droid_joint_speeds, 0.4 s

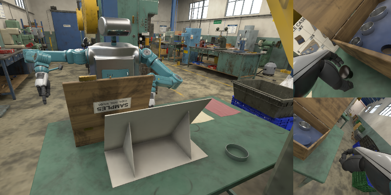R joints 89 95 -75 132 70 -65 43, 418 -386 159, 0 0 -100, 100 -2 0, 0, tips 33 78 95, 29 110 121, 6 40 64. L joints 52 42 -54 121 30 -87 55, 494 171 37, 0 1 -100, -100 8 0, 64, tips 15 -8 125, 21 -87 126, 4 -86 126. Torso joints 280. Base. Camera 1305 -43 502, -90 22 -38, 23 97 2

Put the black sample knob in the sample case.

[0.00, 0.00, 0.00, 0.00, 0.00, 0.00, 0.00, 1.00, 0.000, 0.000, 0.000, 0.000, 0.000, 0.000, 0.000, 0.000, 0.000, 0.00, 0.01, 0.00, 0.00, 0.00, 0.01, 0.00, 0.42, 0.000, -0.011, 0.000, 0.000, 0.009, 0.002, 0.000, 0.014, 0.000, 0.000, 0.000, 0.000, 0.000]
